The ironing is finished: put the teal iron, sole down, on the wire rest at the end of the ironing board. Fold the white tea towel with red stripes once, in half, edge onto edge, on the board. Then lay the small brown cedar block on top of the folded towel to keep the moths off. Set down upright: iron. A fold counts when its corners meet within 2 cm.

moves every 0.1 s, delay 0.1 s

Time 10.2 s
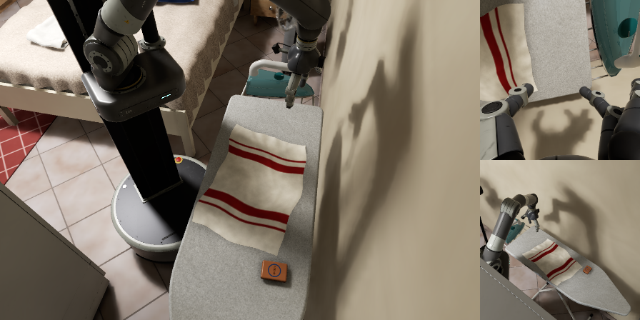C554 R552684453500600501550499587082t500439676i530625656m500545678r470624657e470563437

R507522465499505500500t500510500m500495500
R507524466500505499500t500509500m500496500
R507524466500505499500t500512500
R507523466499505500500t500512500
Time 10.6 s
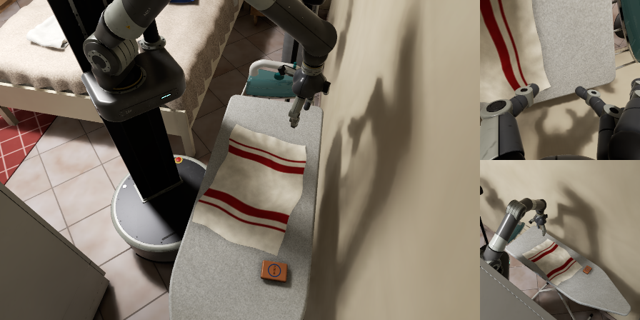C554 R555694437500600501557500582065t500450676i530625656m500538678r470624657e475569430

R506520471499504500500t500505499i500498502m500489498r500499502
R504516478500503499500t500502500i500500501m500499500r500501500
R502510486500502499500t500506499i500499501m500494499r500499501
Rt500503500i500500499m500505500r500500499
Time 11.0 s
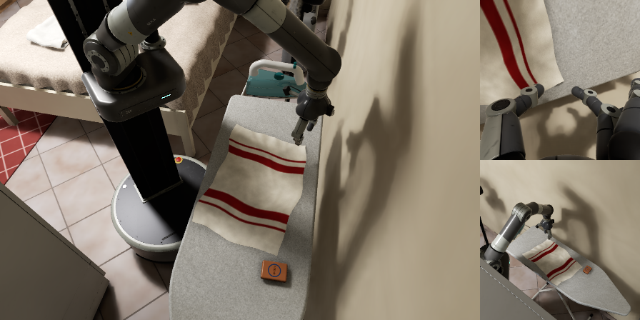C554 R557703425500600500562500579052t500458676i530625657m500533678r470625657e478575426

Ri500501499m500504500r500501499
Ri500505496r500503497
Rr500503497
R499503499i500502498r500504496
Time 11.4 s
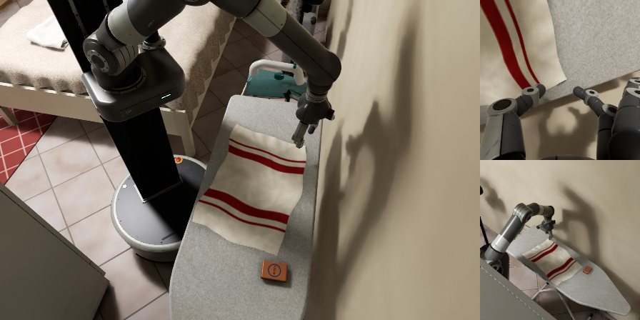C554 R557703425500600500562500578052t500461676i530624658m500536678r470621660e478575426

R499509499r500503497
R499516499
R499521499
R498520499r500503497
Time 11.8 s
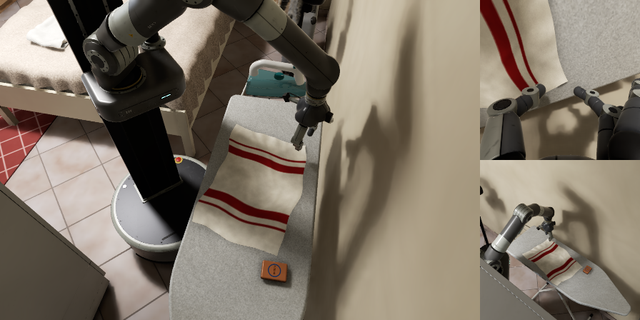C554 R557708424500600500562500578053t500461676i530625656m500537678r470620661e481578425

R498516499
R499512499r500503497
R500510500r500503497
R500507500r500503497
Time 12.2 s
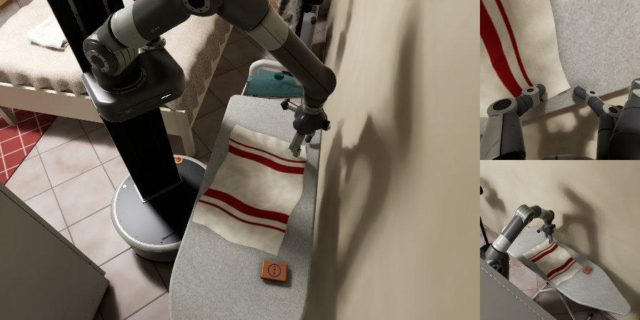C554 R556715424500600500562500578053t500461676i530625656m500537678r470618663e483581424

Rr500503497
Rr500504496
hold
Rr500506495
Rt500501500i500499501m500499500r500509492
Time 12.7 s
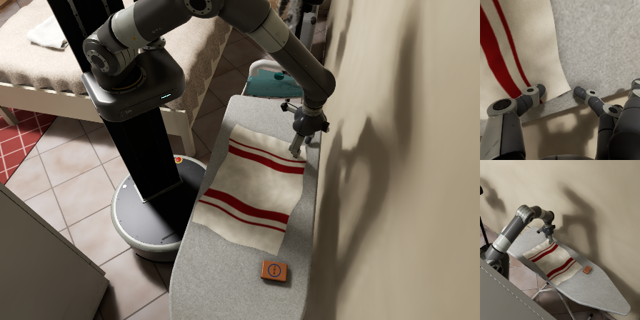C554 R556716424500600500562500578053t500461676i530625656m500537678r470615665e483581424

R498501498t500504499i500496503m500494499r500507494
R498501497t500506499i500493506m500490498r500500499
R498501497t500507499i500493506m500489498r500495504
R498500497t500506500i500492506m500493499r500494505
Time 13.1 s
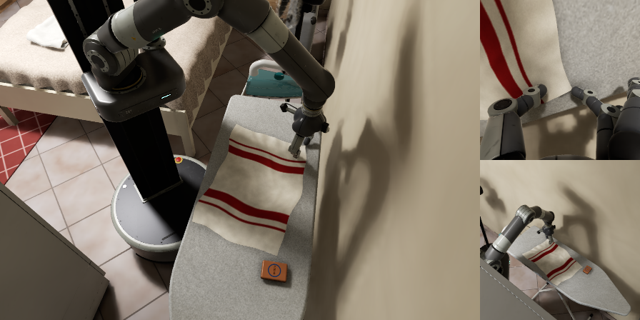C554 R556716423500600500562500578042t500464675i530620661m500530676r470616664e483581424

R498500497t500507499i500492506m500493499r500496503
R498500498t500507499i500492506m500494499r500497502
R498500498t500507499i500492505m500494499r500497502
R498500498t500506500i500492505m500495500
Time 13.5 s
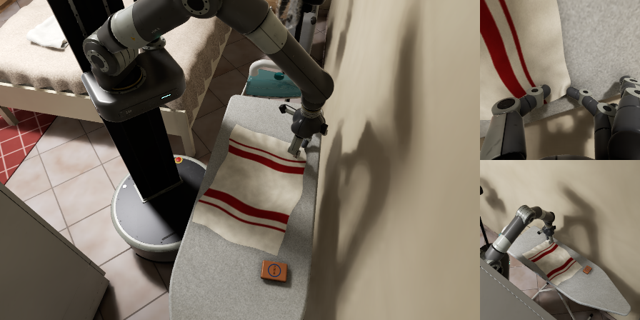C554 R555716422500600500562500578025t500472674i530609669m500521675r470609669e482580423

R497500497t500505500i500492505m500496500r500497502
R497500497t500505500i500492505m500496500
R498500497t500505500i500494503m500495500
R498500497t500504500i500497501
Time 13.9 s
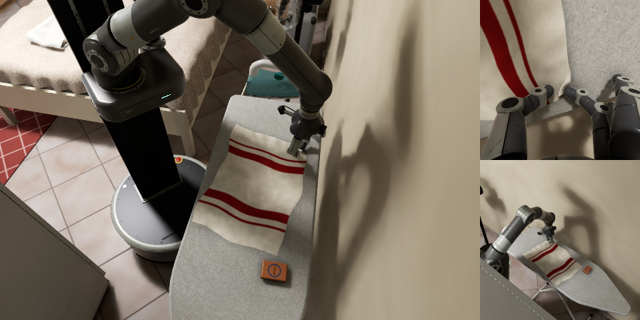C554 R554716421500600500562500579014t500478674i530600675m500515675r470607671e481580422

R498500497t500504499i500498500m500496499
R498500497t500504500i500497501m500496499
R497500498t500504500i500496502m500496499
R497500498
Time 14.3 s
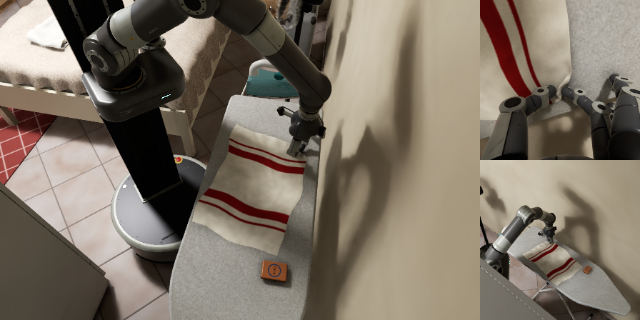C554 R553716419500600500562500579006t500482673i530597675m500511674r470607671e481580422

R498500497t500503500m500497500
R498500497t500503500m500497500
R498500497t500503500m500497500
R498500498t500503499m500496499
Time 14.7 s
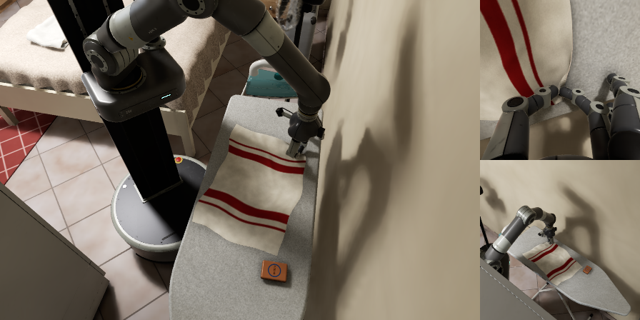C554 R552716418500600500562500578001t500485674i530594677m500509675r470607671e480579421

Rt500504499
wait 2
Rm500495499
hold
Rt500504499
hold
Rt500505499m500494498
R500498500
R500493500
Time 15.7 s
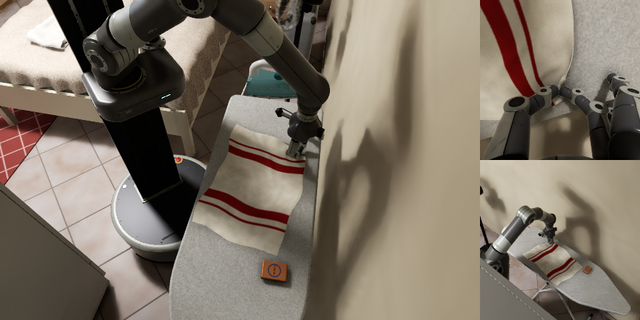C554 R552716418500600500562500579000t500486675i530594677m500509676r470607671e480579421

R499489499t500505498m500493498
R499486498
R499486496t500506498
R499487495
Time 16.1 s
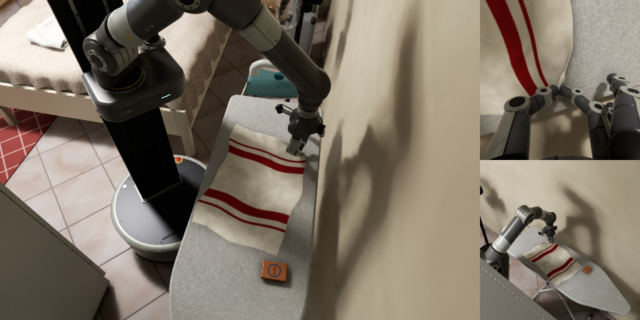C554 R551710417500600500562500579000t500486675i530594677m500509676r470607671e477576421

R499490496m500493497
R499495498m500492497
hold
hold
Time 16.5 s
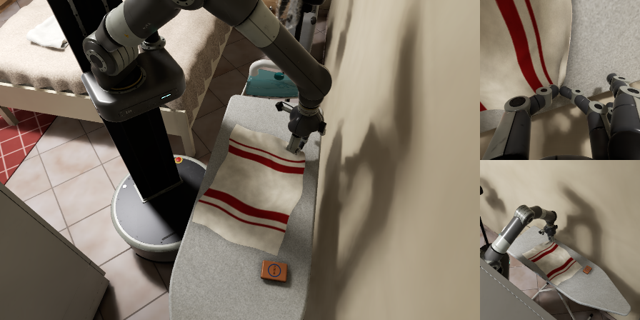C554 R551708416500600500562500578000t500486675i530594677m500509676r470607671e476574421

hold
hold
hold
R500501500
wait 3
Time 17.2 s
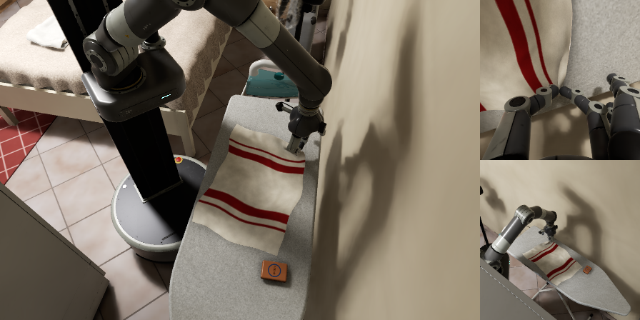C554 R551708416500600500562500578000t500486675i530594677m500509676r470607671e476575421

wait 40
R498493495501498499500
R496485488503497498500
R492477478505495497500
R489472470506493496500
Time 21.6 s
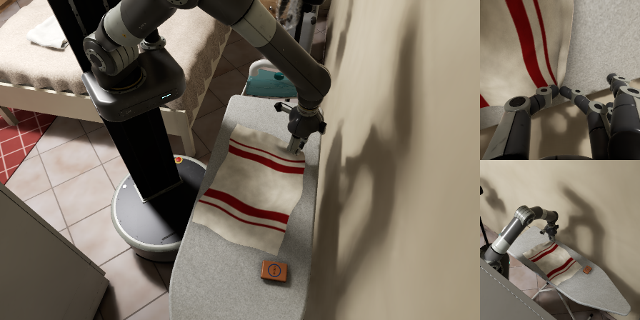C554 R550702411503600504558495581000t500486675i530594677m500509676r470607671e471571416

R487473463507492496500
R486476459507493496500
R486482454507493497500
R485488453507493497500t500506498
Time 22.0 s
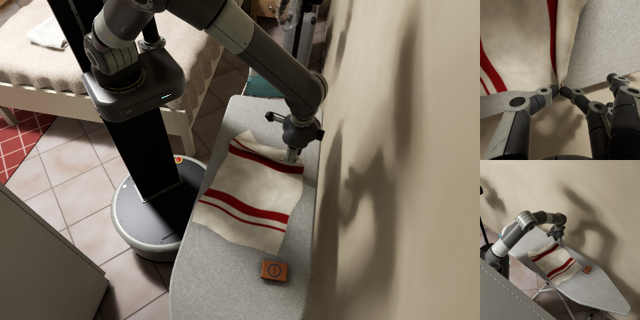C554 R543691393508599514547484587000t500486675i530594677m500509676r470607671e458569404

R485495452507493497500
R484500451507493497500
R485506452507493497500
R485512453507493498500
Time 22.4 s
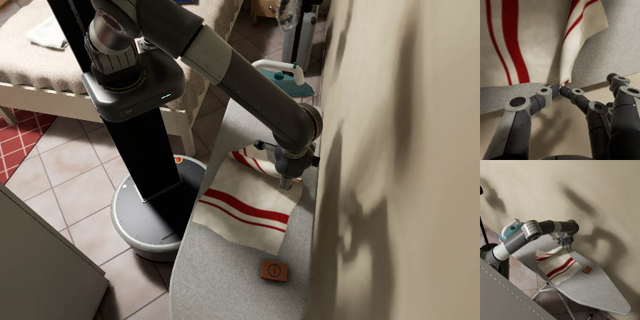C554 R536691372511596525536472589000t500486675i530594677m500509677r470607671e451576390

R486517455507493498500
R486522456507493498500t500506498
R487526460506493498500
R489529465506494498500
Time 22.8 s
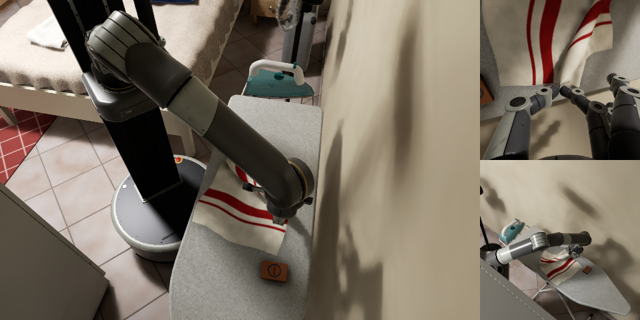C554 R531698355510593536527463589000t500486675i530594677m500509677r470607671e449587379

R492528473506494498500
R493525478505495499500t500507497
R495521483503496499500
R496516488502497499500
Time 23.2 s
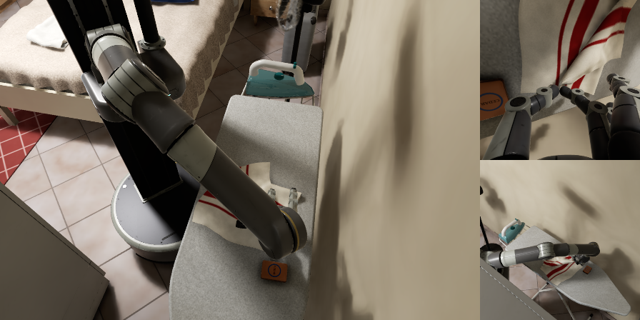C554 R527711343509589545517454587000t500487675i530594677m500509677r470607671e451609369

R498509494
hold
R500500500
hold
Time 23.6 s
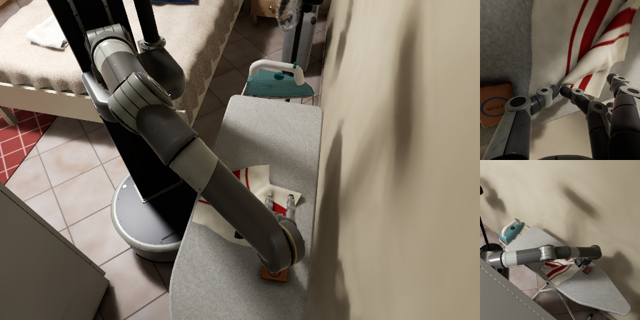C554 R526713342509588546516453587000t500487675i530594677m500509677r470607671e452612369

hold
hold
R500498500
R500498499t500504498i500505497m500494497r500503498
R500498499t500496500i500517491m500503500r500508494
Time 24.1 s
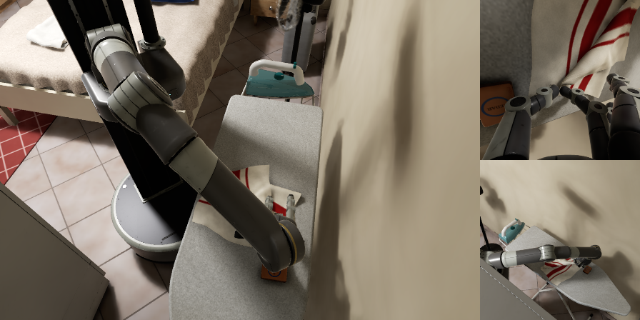C554 R526713341509588546516453587000t500487675i530594677m500509677r470607671e452612369

R500498499t500489500i500524485m500512501r500512491
R500497499t500488501i500520486m500514502
R499498499i500515489r500511491
Rr500508493
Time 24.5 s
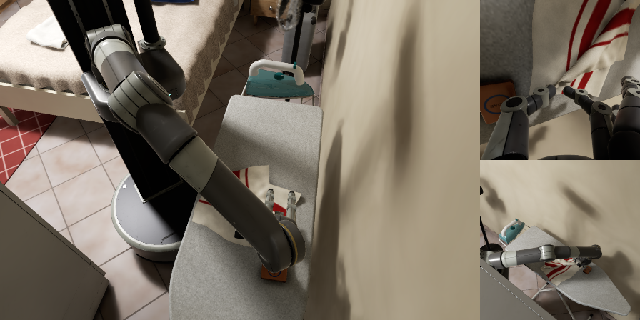C554 R526712341509588546516453587016t500479675i530616664m500519678r470617664e452612369

R500499500t500498500
Ri500501499
hold
Rt500496500m500504500
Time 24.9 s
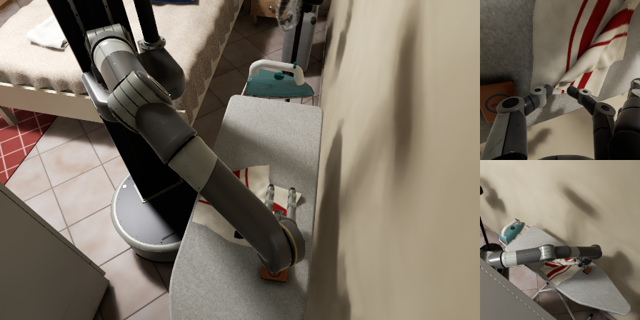C554 R526712341509588546516453587026t500474676i530624657m500524678r470625657e452612369

R500498500498500501500t500488500m500512500
R500496500495501501500
R500494501492501501500
R499493500490501502500
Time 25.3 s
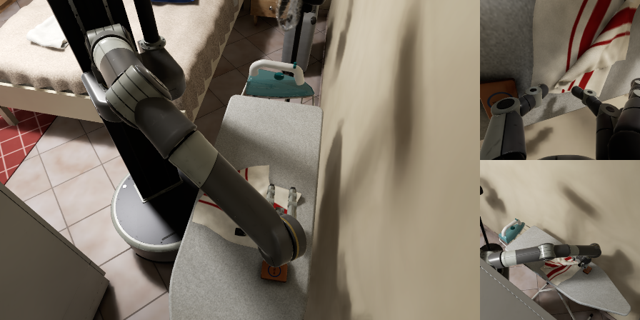C554 R526711341508592540517460590047t500464676i530625657m500534678r470625657e451606370

R500493500489501502500
R500493501489501502500
R500493501490501502500
R500493500490501502500
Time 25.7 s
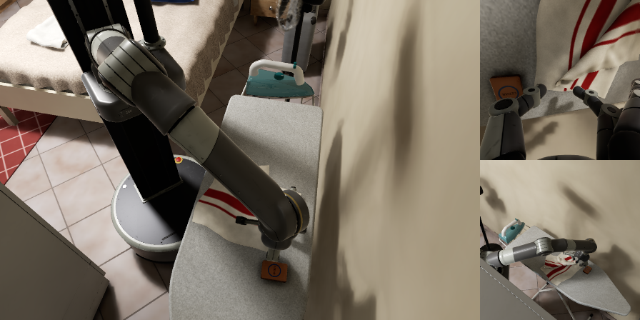C554 R526708340505597524520475595049t500463676i530625657m500535678r470625657e451596375

R500493500490501503500
R500492501490501503500
R500492503489502502500
R499491507490503502500
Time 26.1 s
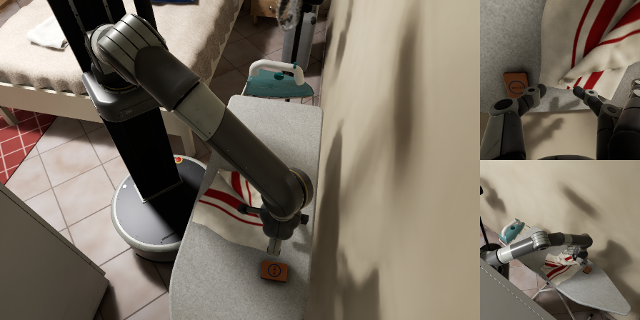C554 R526705340502600508523491597049t500462676i530625657m500535678r470625657e453587382

R497489517493505502500
R496487526495507502500
R496488526497507501500
R496491520499505500500
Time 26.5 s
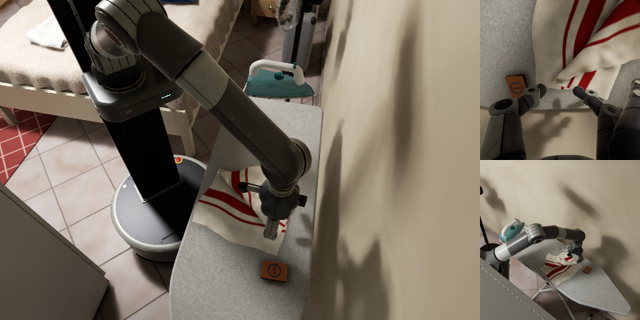C554 R525699350500600500532500595049t500462676i530625657m500535678r470625657e453576391

R498496510500503500500
hold
hold
hold
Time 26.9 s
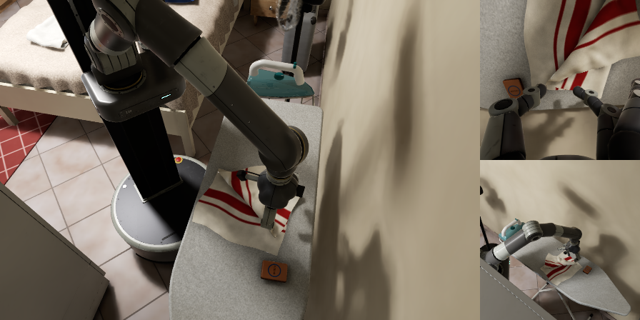C554 R524699352500600499535500594049t500462676i530625657m500535678r470625657e452574393

R499501509501503500500t500501500m500499500
R498502520501507500500
R498503533500511500500
R498504542500515500500
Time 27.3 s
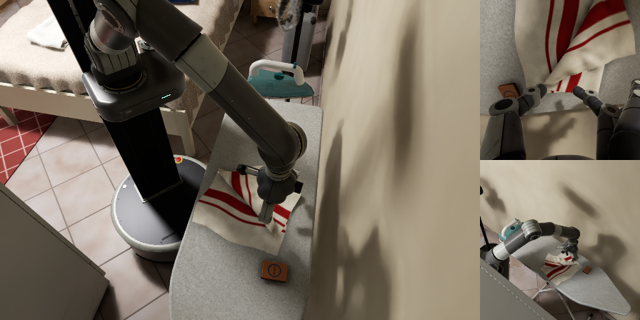C554 R524699361500600500544500590048t500463676i530625657m500535678r470625657e453571396

R498505548500517500500
R498504550500517501500
R497504550500517501500
R497505549500517500500
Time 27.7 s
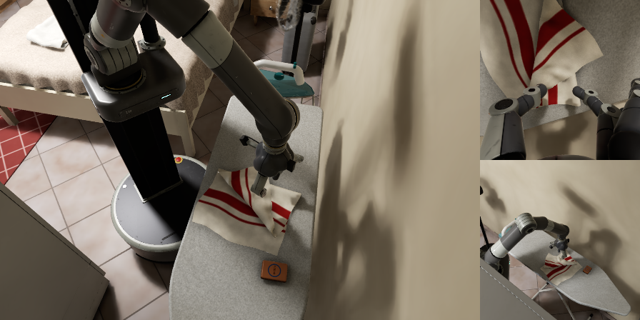C554 R523702382500600500566500575048t500463676i530625657m500535678r470625657e455565407

R497505548501517500500
R497504545501516500500
R498503535500513500500
R499503524500508500500
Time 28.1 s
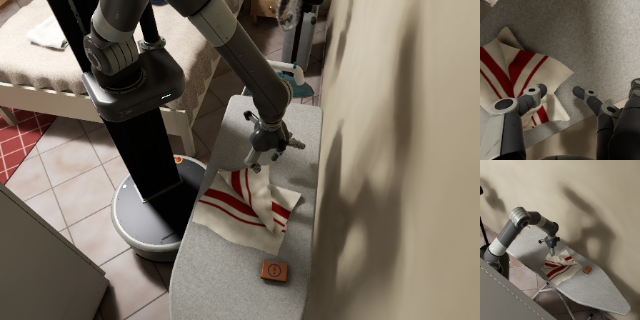C554 R522704402500600499582500557048t500463676i530625657m500535678r470625657e458561417

R500501511501504500500
R499500503
hold
R500500500
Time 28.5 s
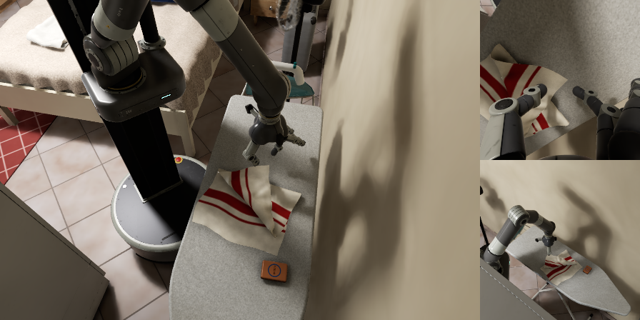C554 R522704405500600500585500553048t500463676i530625657m500535678r470625657e458561419

R500502500t500497500m500503500
R499509499
R499517499
R499521499
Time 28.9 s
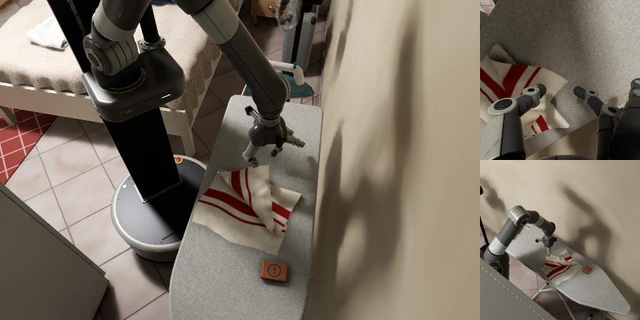C554 R522707404500600500584500554052t500461676i530625657m500537678r470625657e459561418

R499522499
R499518499
R499513500
hold
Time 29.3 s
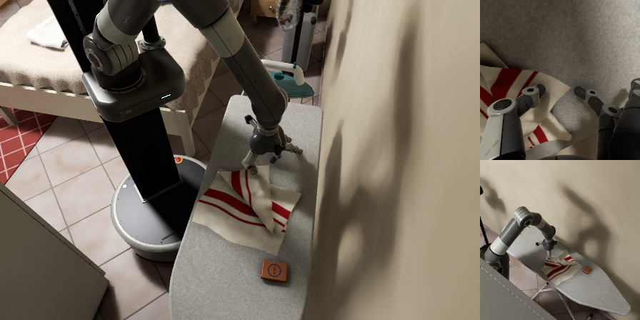C554 R522715404500600500584500554053t500461676i530625657m500537678r470625657e464566415

R499502500
hold
R500502500500500500500
hold
R499502500t500502500m500498500
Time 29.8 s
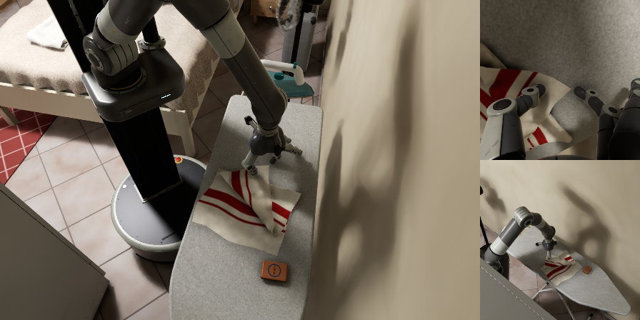C554 R521716404500600500584500554053t500460676i530625657m500537678r470625657e465567415

R498502499t500503500i500499501m500495499r500499501
R497502498t500506499i500493506m500491498r500493506
R497502498t500507499m500488498
R497502498i500492506m500493499r500492506
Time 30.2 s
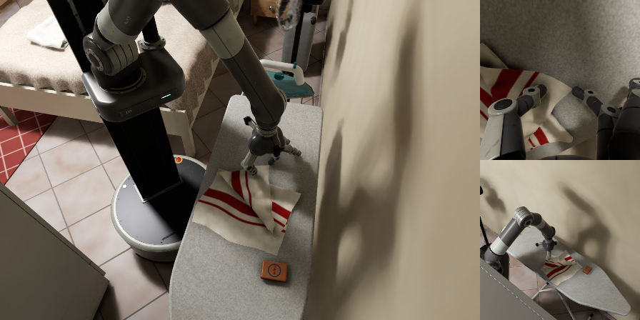C554 R520716403500600500584500554041t500465675i530620661m500529677r470620661e464567415

R497501498t500501501i500505496m500501502r500505496
R497501498m500502501
R497501498t500502500i500503497m500496499r500503498
R497501498t500505499i500496504m500490497r500495504
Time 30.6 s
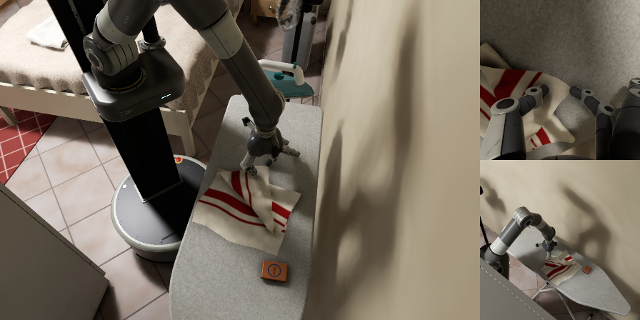C554 R519716403500600500584500554035t500469675i530623658m500528677r470624658e464566415

R497501498t500505499i500493506m500489497r500491507
R496501498t500505500i500492506m500492499r500492506
R496501498t500504500i500492506m500494500r500492506
R497501498t500504500i500492506m500495500r500492505
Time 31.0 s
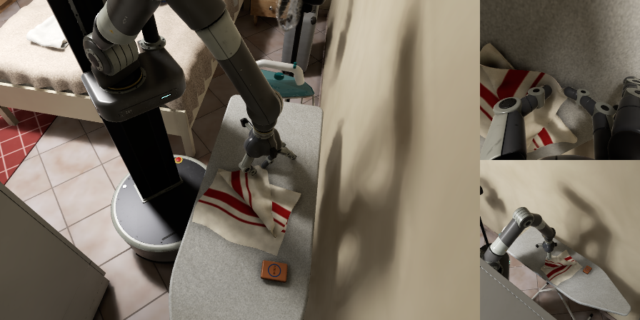C554 R518716402500600500584500554018t500475674i530614666m500516675r470614666e463566414

R497501498t500504500i500492505m500495499r500492505
R497501498t500504500i500492505m500495499r500492505
R497501498t500504500r500492505
R497500498t500503500i500494503m500497500r500492505
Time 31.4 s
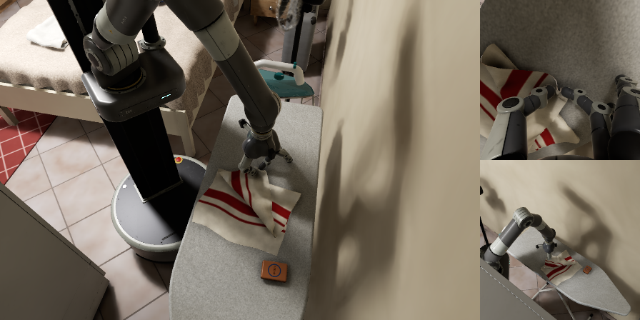C554 R517716401500600500584500554007t500480673i530605672m500511674r470604672e462566414

R497500498t500503500m500497500
R497500498i500495502m500497500r500497501
R497500498t500502500i500495502m500496499r500499500
R497500498t500503500i500495502r500499500
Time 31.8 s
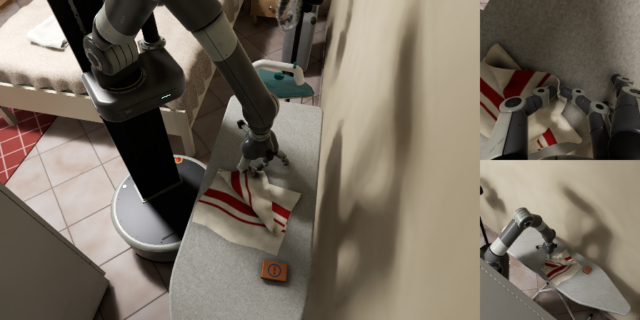C554 R515716400500600500584500554003t500483673i530598675m500509675r470598675e461565413

Ri500496502m500496499r500497501
hold
Rt500503500m500496499
Rm500495499
hold
R500501500t500504499
Rm500494498
hold
R500500500
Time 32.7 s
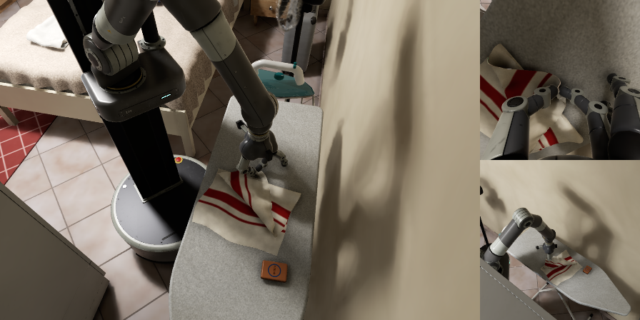C554 R515716400500600500584500554000t500484674i530594676m500508676r470595676e461565413

R500495500t500504499
R499488500
R495481496501499499500m500494498
R491477492501498498500t500505499
